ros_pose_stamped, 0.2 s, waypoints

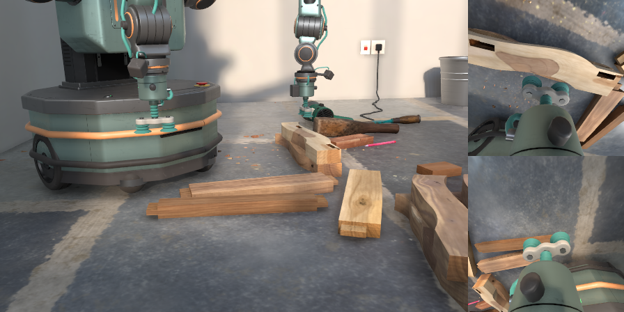R 481 -230 220, 0 0 -100, -56 -83 0, 40. L 351 425 147, 0 0 -100, 81 -59 0, 40. Camera 1143 -680 378, -69 68 -26, 71 71 -3
right_pose: {position: {x: 0.4806, y: -0.2299, z: 0.2198}, orientation: {x: 0.956, y: -0.292, z: 0.000, w: 0.000}}
right_gripper: {position: 0.0400}
left_pose: {position: {x: 0.3506, y: 0.4254, z: 0.1468}, orientation: {x: 0.891, y: 0.455, z: 0.001, w: 0.000}}
left_gripper: {position: 0.0400}

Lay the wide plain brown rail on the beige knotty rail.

right_pose: {position: {x: 0.4807, y: -0.2298, z: 0.2199}, orientation: {x: 0.956, y: -0.293, z: 0.000, w: 0.000}}
left_pose: {position: {x: 0.3539, y: 0.4163, z: 0.1455}, orientation: {x: 0.901, y: 0.435, z: 0.001, w: 0.000}}
